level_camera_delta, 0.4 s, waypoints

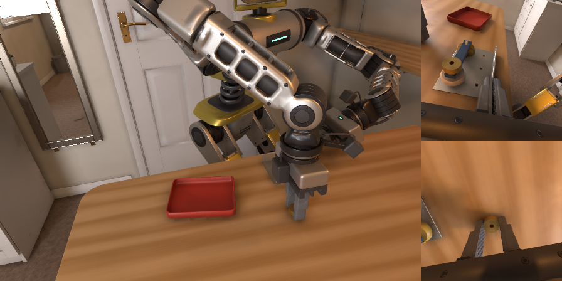R 128 393 393, 0 100 0, 15 0 -99, 25. L 201 387 586, -88 45 -14, -15 0 99, 3. Base. Camera 1189, -5 51 86, 100 9 0

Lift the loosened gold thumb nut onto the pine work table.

R500500500500500500515 L500500500500500500498 B500500500
